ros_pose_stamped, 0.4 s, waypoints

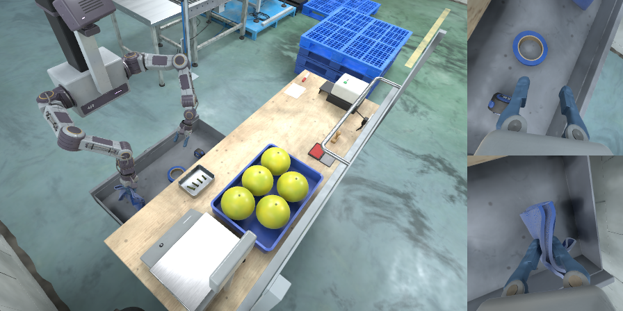R 448 -204 882, 19 -24 -95, -6 -97 24, 7. L 421 164 921, 2 -53 -85, -98 -20 10, 48. Base. Camera 1201 -463 2069, -34 52 -79, 78 62 7
right_pose: {position: {x: 0.4484, y: -0.2042, z: 0.8818}, orientation: {x: 0.987, y: -0.018, z: 0.099, w: 0.122}}
right_gripper: {position: 0.0070}
left_pose: {position: {x: 0.4209, y: 0.1641, z: 0.9212}, orientation: {x: 0.753, y: -0.598, z: 0.178, w: 0.208}}
left_gripper: {position: 0.0479}
base: {forward: 0.0000, left: 0.0000, turn_left: 0.000}

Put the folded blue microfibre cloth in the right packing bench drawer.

right_pose: {position: {x: 0.4483, y: -0.1514, z: 0.8326}, orientation: {x: 0.978, y: -0.010, z: 0.097, w: 0.185}}
right_gripper: {position: 0.0043}
left_pose: {position: {x: 0.4267, y: 0.1452, z: 0.8964}, orientation: {x: 0.727, y: -0.617, z: 0.195, w: 0.231}}
base: {forward: 0.0002, left: 0.0000, turn_left: 0.000}
